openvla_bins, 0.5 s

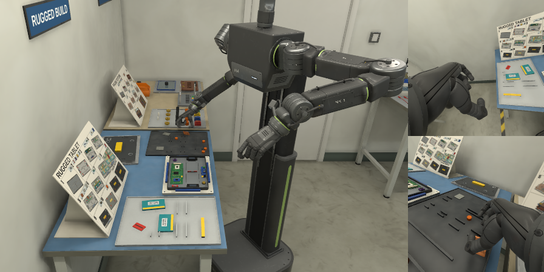R -108 -41 1870, -1 100 -6, -96 -3 -27, 27, tips 13 12 90, 13 67 91, 6 37 62, -9 34 55, -18 33 50. L 138 61 1001, -20 72 66, 84 -22 49, 30, tips 13 -10 91, 13 -69 92, 5 -37 62, -8 -33 56, -18 -32 49. Base. Camera 875, 3 -89 -46

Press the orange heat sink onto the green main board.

129 120 156 128 124 129 87 128 128 128 128 128 128 128 128 128 128 128 128 128 128 128 128 128 128 128 128 128 95 128 128 128 128 128 128 128 128 128 128 128 128 128 128 128 128 128 128
